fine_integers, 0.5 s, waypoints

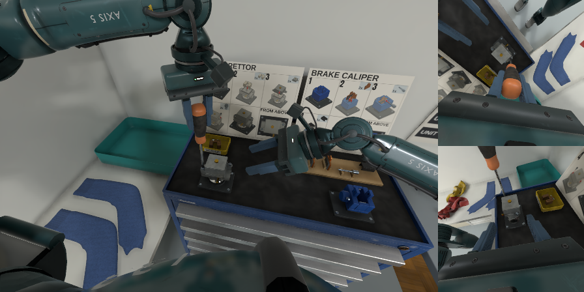R 432 15 125, -3 83 -56, 100 3 0, 66. L 415 146 230, 0 0 -100, -60 80 0, 29. Base. Head 15 44. Camera 108 21 474, 69 18 -70, 25 -97 0
43237,1506,12526,-15966,-16534,-8571,6564,41506,14554,23043,9989,-29745,-39,2922,0,0,0,2539,7703

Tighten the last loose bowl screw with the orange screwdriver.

43260,1512,12500,-15967,-16532,-8565,6564,41480,14573,24550,15694,-27265,128,2,-10,-9,0,2545,7699
